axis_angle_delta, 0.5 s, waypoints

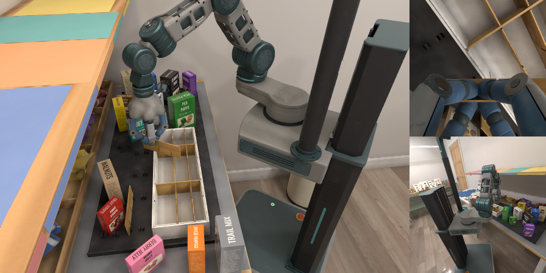R 373 358 134, -2 4 -100, -78 63 5, 4, tips 0 -11 157, 11 0 157, 0 12 157, -12 0 157. Base. Camera -158 868 704, 42 -66 -62, -85 -53 -1

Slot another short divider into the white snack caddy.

position: -5.0 0.1 -0.4; rotation: -0.12 0.06 0.99 33.8; gripper: 0.0; thumb: 0.0 1.3 -0.7; index: -1.7 0.0 -1.0; middle: -0.1 -1.8 -1.0; ring: 1.8 -0.1 -1.1
base: 0.0 0.0 0.0
